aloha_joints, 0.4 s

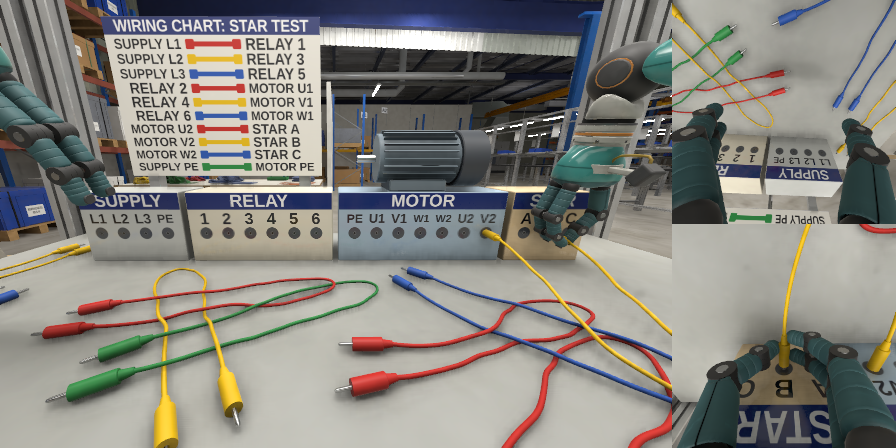R joints 79 70 -55 77 83 -85 -69, 588 -384 60, 13 0 -99, -4 100 -1, 7, tips 0 -13 145, 12 10 146, -12 12 146. L joints 77 91 -43 123 95 -90 -36, 428 309 159, 20 0 -98, -1 100 -1, 126, tips 0 75 145, 12 -74 147, -12 -74 147. Torso joints 451. Base. Head 0 15. Camera 199 0 183, 97 0 -26, 0 -100 0
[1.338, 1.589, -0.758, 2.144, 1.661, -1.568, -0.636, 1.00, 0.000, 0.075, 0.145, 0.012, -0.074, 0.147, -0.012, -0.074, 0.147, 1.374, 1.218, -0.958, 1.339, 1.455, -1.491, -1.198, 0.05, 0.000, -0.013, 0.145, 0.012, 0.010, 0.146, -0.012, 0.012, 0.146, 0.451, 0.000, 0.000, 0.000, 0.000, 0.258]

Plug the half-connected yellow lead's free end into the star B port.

[1.338, 1.587, -0.759, 2.141, 1.660, -1.568, -0.638, 1.00, 0.000, 0.075, 0.145, 0.012, -0.074, 0.147, -0.012, -0.074, 0.147, 1.397, 1.189, -0.965, 1.281, 1.455, -1.516, -1.220, 0.00, 0.000, 0.013, 0.131, 0.012, -0.009, 0.137, -0.012, -0.007, 0.137, 0.451, 0.000, 0.000, 0.000, 0.001, 0.258]
